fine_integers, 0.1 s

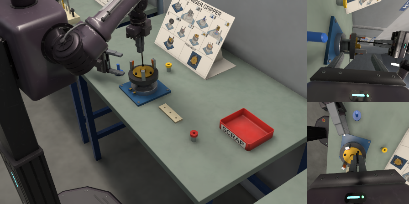R 487 5 187, 0 0 -100, 98 20 0, 4. L 428 78 106, 35 -94 0, 0 0 100, 85. Base. Camera -332 -1035 963, 50 60 -63, 74 -67 -4
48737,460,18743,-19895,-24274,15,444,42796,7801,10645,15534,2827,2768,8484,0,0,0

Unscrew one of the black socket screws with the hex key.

48517,368,18680,-13800,-28188,46,0,42804,7801,10644,15536,2833,2764,8484,3,14,1
